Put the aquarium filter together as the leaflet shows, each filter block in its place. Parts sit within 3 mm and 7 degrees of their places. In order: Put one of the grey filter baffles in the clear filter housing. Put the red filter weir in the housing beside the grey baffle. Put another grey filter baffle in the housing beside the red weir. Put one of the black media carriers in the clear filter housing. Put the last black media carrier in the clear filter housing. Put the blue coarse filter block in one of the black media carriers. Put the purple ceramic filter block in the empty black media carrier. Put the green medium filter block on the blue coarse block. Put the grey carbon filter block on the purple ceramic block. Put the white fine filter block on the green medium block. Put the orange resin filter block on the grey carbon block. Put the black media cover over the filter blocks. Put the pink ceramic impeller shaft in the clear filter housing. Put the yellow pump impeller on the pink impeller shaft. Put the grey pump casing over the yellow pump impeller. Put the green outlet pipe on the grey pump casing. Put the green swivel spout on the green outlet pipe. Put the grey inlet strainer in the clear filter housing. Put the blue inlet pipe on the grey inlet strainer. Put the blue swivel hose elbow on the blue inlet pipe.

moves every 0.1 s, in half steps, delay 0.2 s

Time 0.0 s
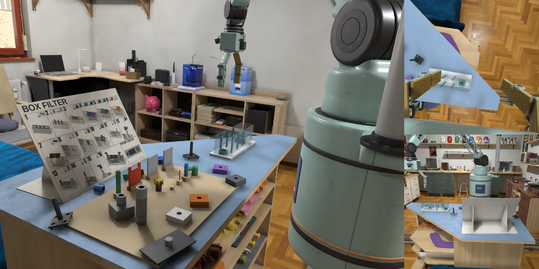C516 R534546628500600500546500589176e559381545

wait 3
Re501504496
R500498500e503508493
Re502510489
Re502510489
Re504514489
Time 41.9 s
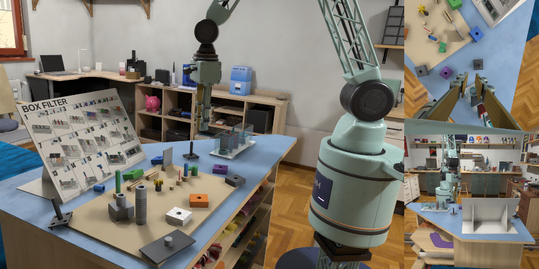C516 R502572543501600501458499591024e571393534

R445498445498460502500
R445496443496460503500
R444500441496462503500
R444502441496462503500
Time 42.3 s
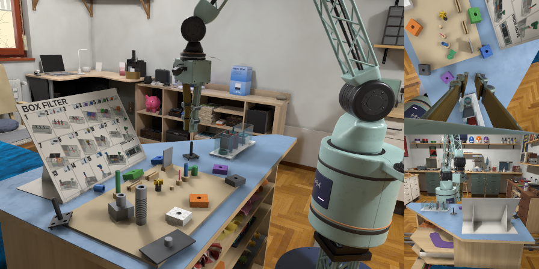C516 R491572532501600501434499575024e564396528

R447504443498464502500
R450512452498468502500
R460518461498476500500
R478518478496484503500
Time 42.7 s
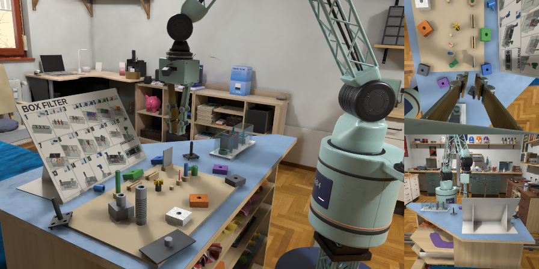C516 R478572519501600501415500553024e557401522

R488516488496490503500
hold
R500504500
hold
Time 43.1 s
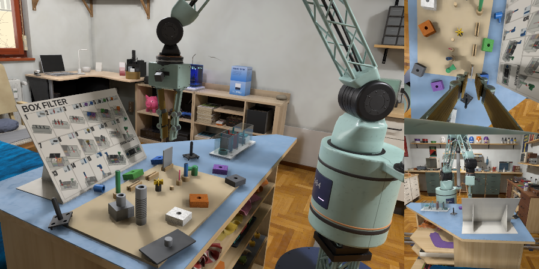C516 R475575515501600500411500546024e554404521

hold
hold
hold
R498516500
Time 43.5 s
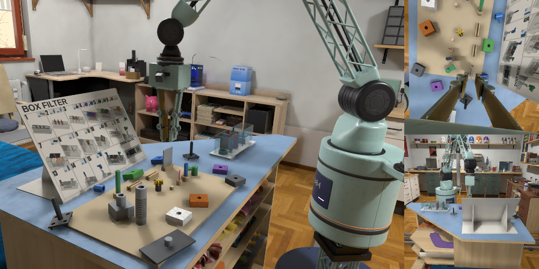C516 R475576515500600500411500546024e554403521

R496532501
R496544501
R498544502
R500540502
R500538500
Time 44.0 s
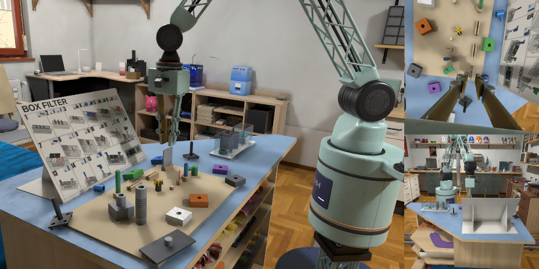C516 R474582516501600500411501546024e549407521

R500530500
R500522500
R502512500
hold
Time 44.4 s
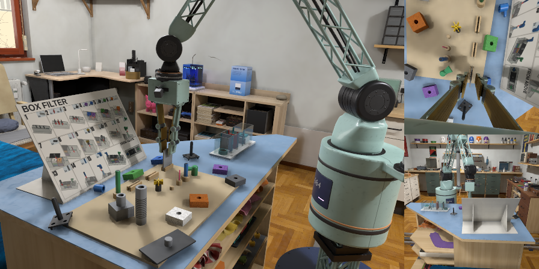C516 R474589516500600500411500546024e544410521

hold
R500500500
hold
hold
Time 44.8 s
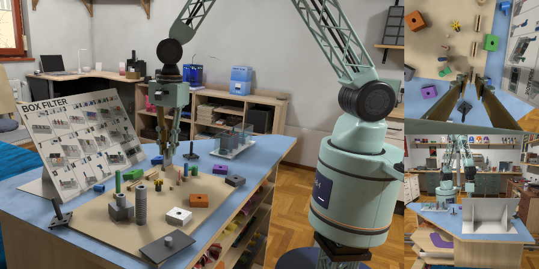C516 R474590516500600500411500546024e544411520

R500500500500500500476
hold
hold
hold
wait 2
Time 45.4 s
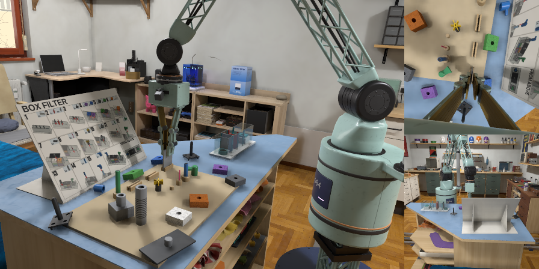C516 R474590516500600500411500546003e544411520

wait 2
R500488500
R500474500
R500458502500502500500
R505452507500508500500
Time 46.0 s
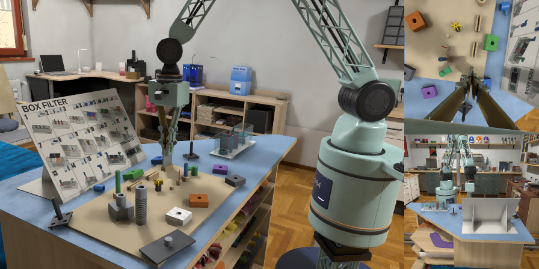C516 R474588516500600500411500546003e546409521

R523446526500518500500
R541448545500530500500
R556454561500536498500
R561464566500538498500
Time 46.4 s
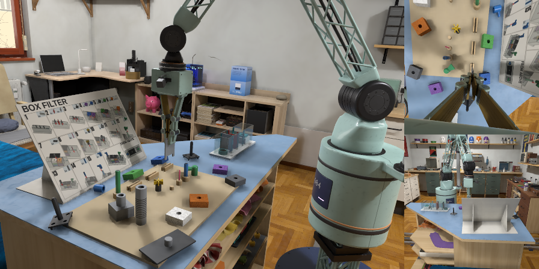C516 R480576522498600499419499559003e555402524

R562474570501538496500
R564478569501538496500
R562482568503538495500
R562482568504540497500
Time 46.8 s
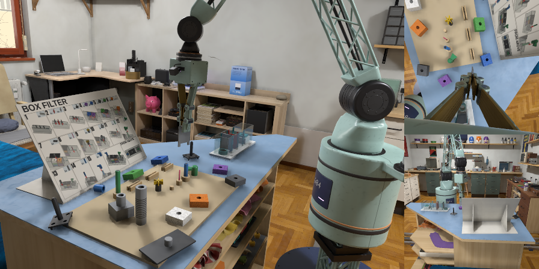C516 R491571534499600499436500577003e567395532

R559484566504540497500
R561486566501538496500
R561486564501538496500
R559486566502538498500
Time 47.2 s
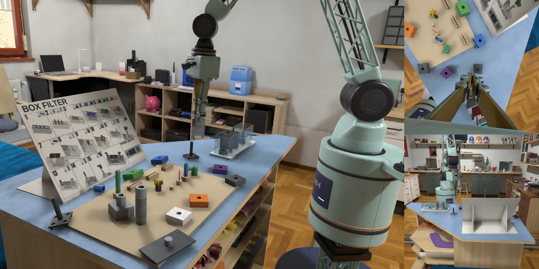C516 R504568548498600499459500591003e577390538

R561484566504540497500
R559486566504540497500
R559486566503538495500
R561486566503538495500
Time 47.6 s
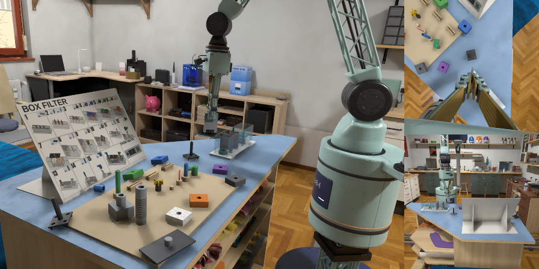C516 R518564563498600499490501599003e587386544

R562486568503540495500
R562486570504540497500
R564490571504538497500
R566492571504538497500
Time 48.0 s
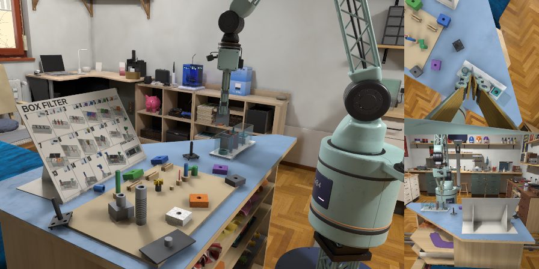C516 R530561577498600499517502598003e596383548

R562500570503536495500
R559508564503534495500
R546518550503528495500
R533524536506520497500
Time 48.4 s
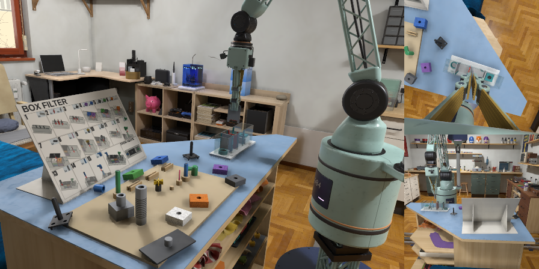C516 R543562590498600498541503591003e603382554

R516526519505512495500
R508522509504508497500
R500514502
hold
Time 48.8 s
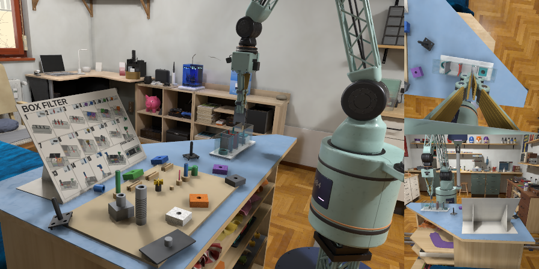C516 R546566594500600500549500587003e601383557

hold
hold
hold
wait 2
R500502500
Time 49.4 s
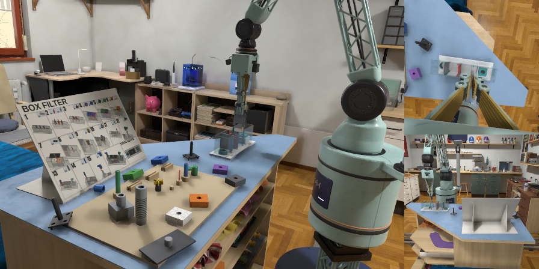C516 R546567594499600500549500587003e601384558

R500506500502500498500
R500508502
R500510502
R500510502
R500512500
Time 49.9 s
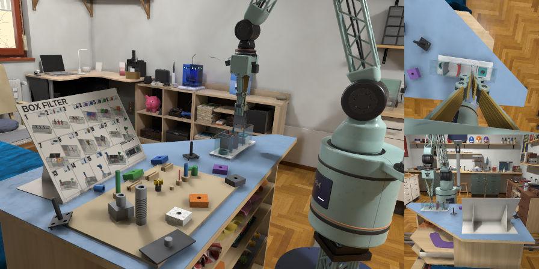C516 R546568594501600501549499587003e599384558

R500510500
R500510500
R500510500
R500512500
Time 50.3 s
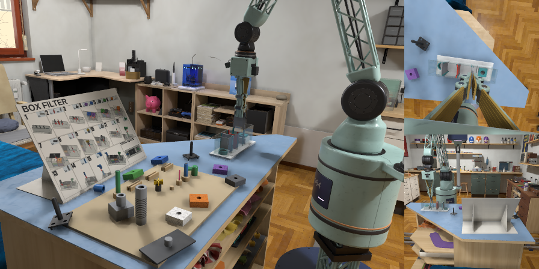C516 R546570594501600501549499587003e597385560

R500508500
R500504500
hold
hold
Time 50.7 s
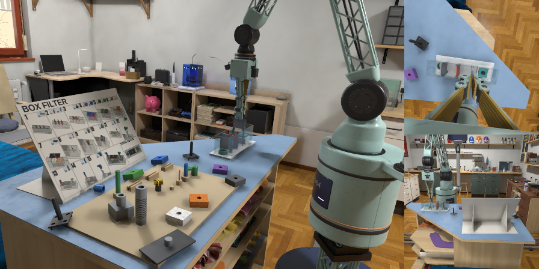C516 R546572594501600501549499587003e596386561

R500512500
R500524500
R500534500
R500534500
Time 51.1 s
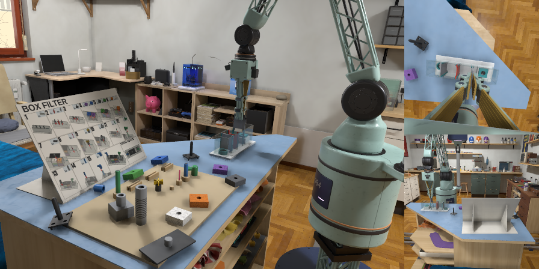C516 R546574594501600501549499587003e594387562

R500534500
R500532500
R500532500
R500532500
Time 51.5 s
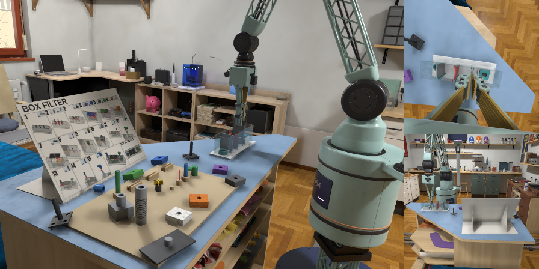C516 R546582594501600501549499587003e588390566

R500530500
R500524500
R500516500
R500510500
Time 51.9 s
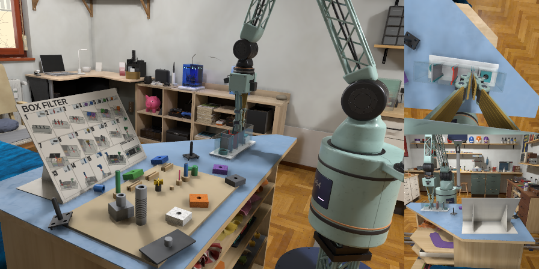C516 R546588594500600501549499587003e582393569

R500504500
hold
hold
R500500500
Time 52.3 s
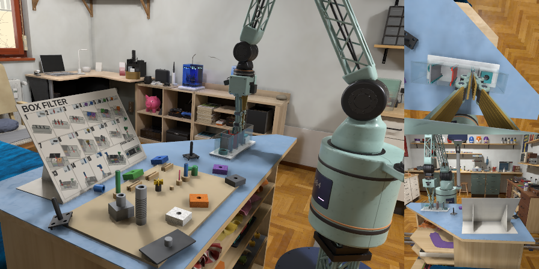C516 R546589594500600501549499587003e581394570

hold
hold
R500500500500500500518
hold
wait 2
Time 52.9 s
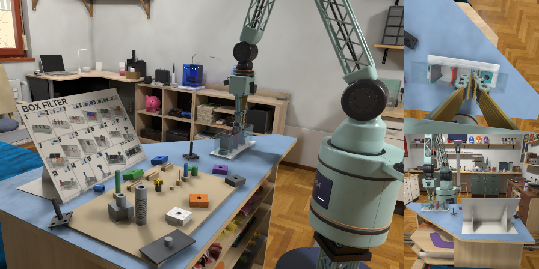C516 R546589594500600501549499587012e581394570

hold
hold
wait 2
R500486500500500500508
R500470500
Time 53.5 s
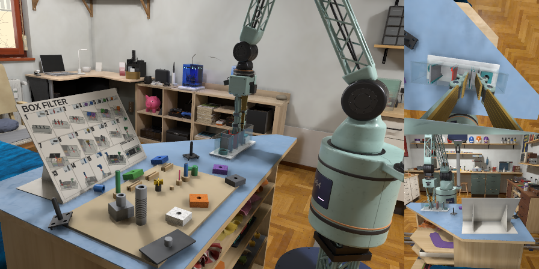C516 R546589594500600501549499587024e581394570

R500452500
R495448497500498500500
R478450480500496498500
R456462461500492498500
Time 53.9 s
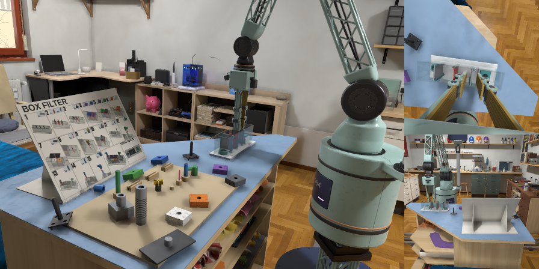C516 R546579593500600501548499588032e589390565

R435478445500490498500
R423486435498488500500
R413494429498486502500
R415498426496484503500
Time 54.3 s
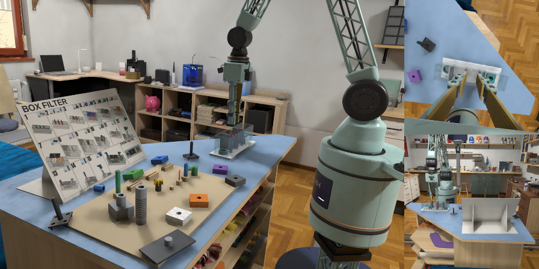C516 R534574584501600502543498590032e587388556

R415500426496484503500
R415502426494486503500
R415502424494486503500
R415502428494486503500
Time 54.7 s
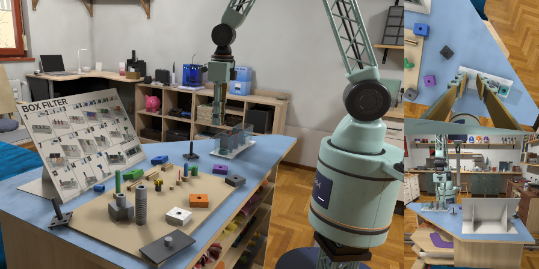C516 R517574569501600502533497594032e578391548

R420506434494486503500
R430510442496488503500
R444516451496490503500
R458518461
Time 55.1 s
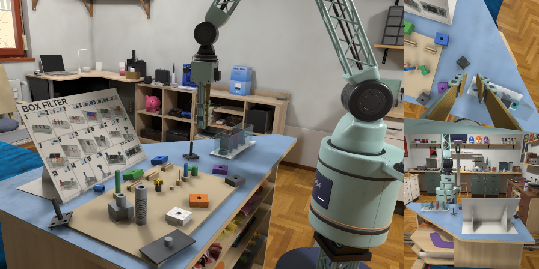C516 R500575555502600502524498597032e569395542

R474520478497496505500
R488518488496496503500
R495510495496498503500
R498504498
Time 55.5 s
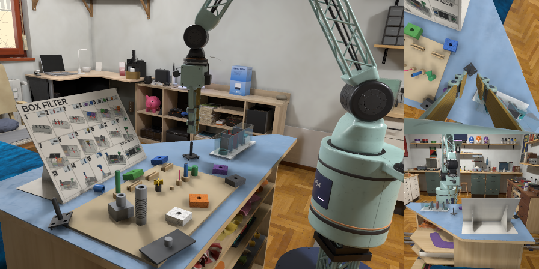C516 R495578551501600501521499598032e563398540

hold
hold
hold
R500516500
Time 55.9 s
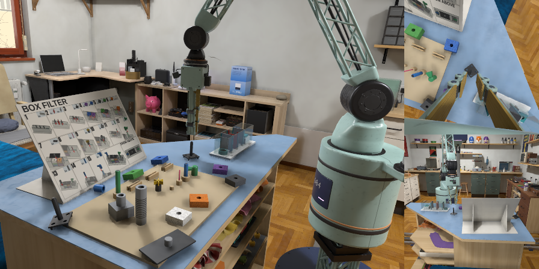C516 R495579551500600500521500598032e563398540

R500530502
R500542502
R500540500
R500538500
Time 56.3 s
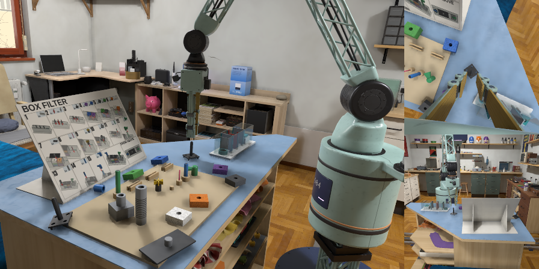C516 R495585551500600500521500598032e559401541

R500536500
R500528500
R498520500
R500510500
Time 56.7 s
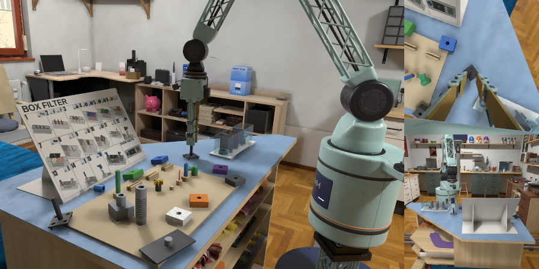C516 R495591551500600500521500598032e553404542

hold
hold
hold
hold
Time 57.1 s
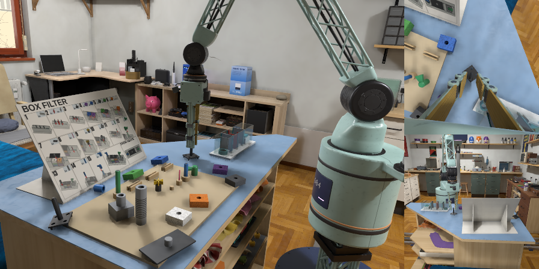C516 R495592551500600500521500598032e552405542

R500500500500500500468
hold
hold
hold
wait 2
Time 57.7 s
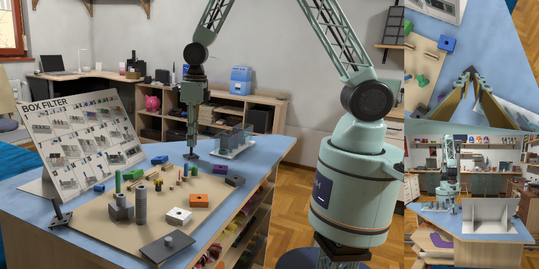C516 R495592551500600500521500598011e552405542

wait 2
R500484500
R500466500500502500500
R504440501500514500500
R512426508500530500500
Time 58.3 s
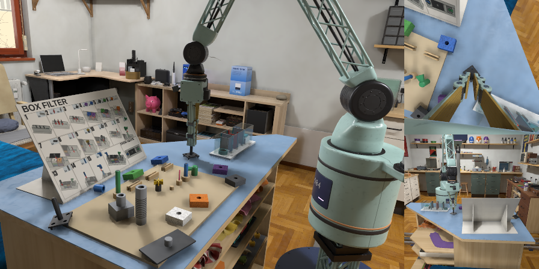C516 R495589551500600500521500598010e555403542

R534414520500546500500
R555414534500558498500
R578430546500564498500
R592448554499566496500
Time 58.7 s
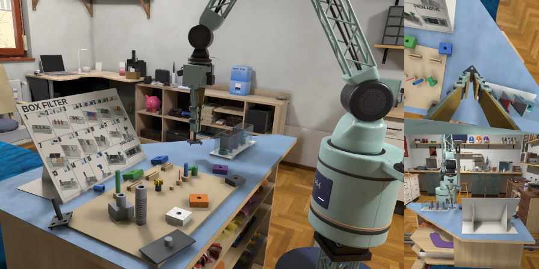C516 R501573554499600500549501587010e571393541

R598468557499566496500
R598478557501562496500
R589488552501556496500
R578494544501546494500
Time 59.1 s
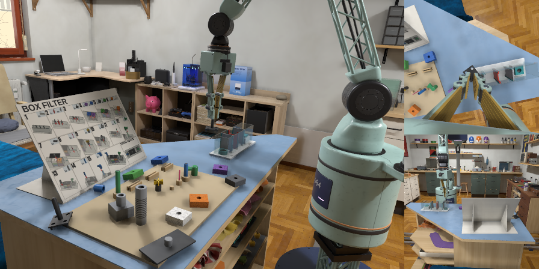C516 R522564567498600499585503552010e590385545

R562504537503536493500
R548512528503528495500
R530518517503518495500
R514518508502510498500
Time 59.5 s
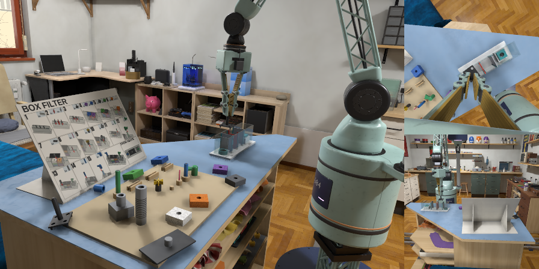C516 R533565573499600499595502531010e597383548

hold
hold
hold
hold
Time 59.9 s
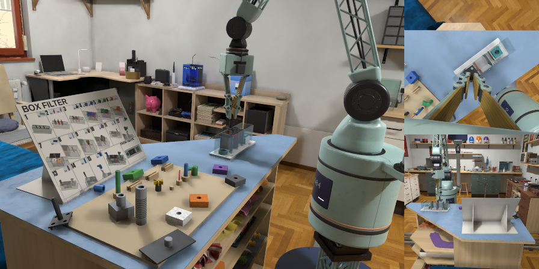C516 R535567574500600500596500527010e595384549

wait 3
R500502500
R502506500500500498500
R502510500
R502512500
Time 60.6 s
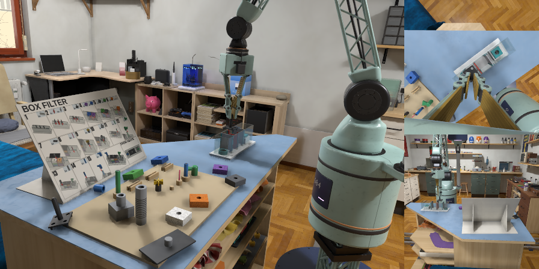C516 R535568574500600499596500527010e595384549

R502512500
R500510500
R500510500
R500510500
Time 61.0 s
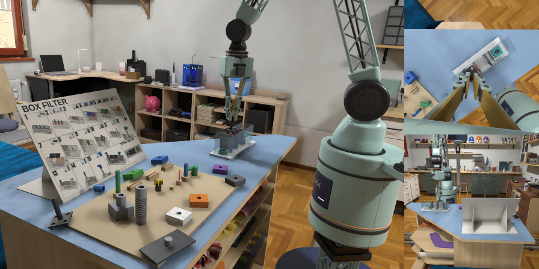C516 R535570574500600499596500527010e593385550

R500510500
R500510500
R500510500
R500510500
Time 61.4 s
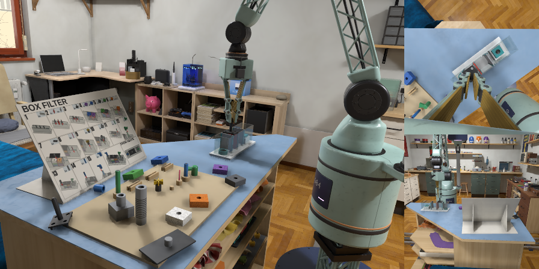C516 R535572574501600499596500527010e591386551

R500510500
R500512500
hold
R500504500
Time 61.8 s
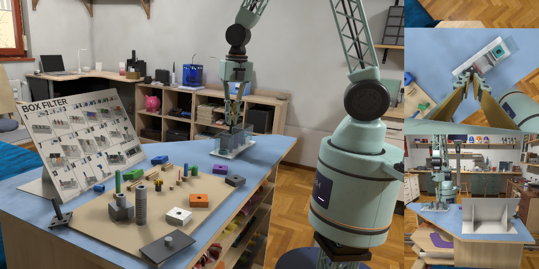C516 R535574574500600499596500527010e589387552

hold
hold
R500510500
R500522500
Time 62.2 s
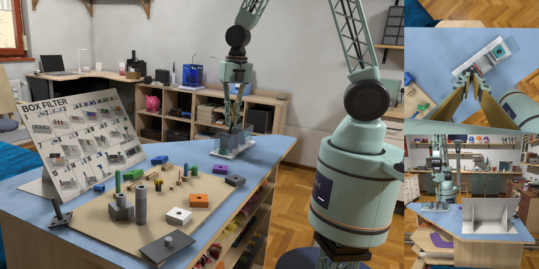C516 R535575574500600499596500527010e588387552

R500532500
R500530500
R500530500
R500530500
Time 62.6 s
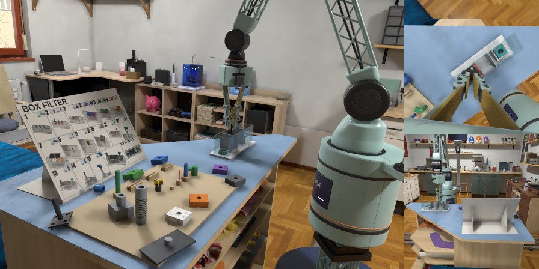C516 R535580574501600499596500527010e583390554

R500530500
R500530500
R500524500
R500518500
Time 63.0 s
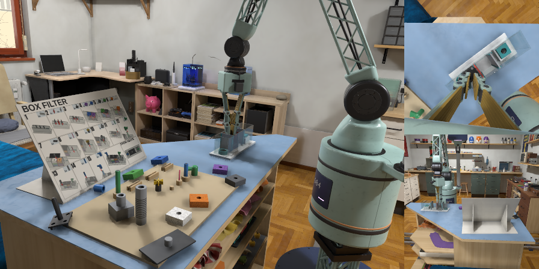C516 R535587574501600499596500527010e577393557

R502514500
R500510500
R500504500
R500502500
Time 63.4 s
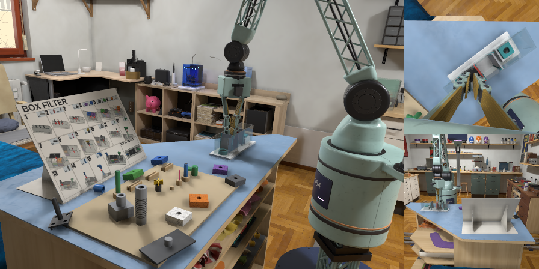C516 R535589574500600499596500527010e574395558

hold
hold
R500502500502500500514
R500502500502500500507
hold
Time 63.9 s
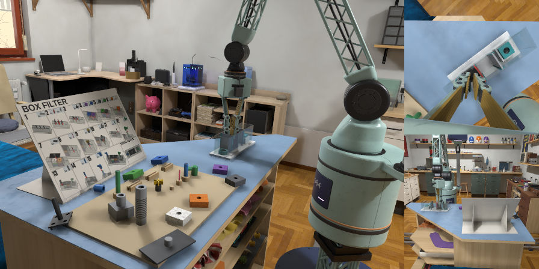C516 R535589574500600500596500527010e574395558

hold
hold
hold
hold
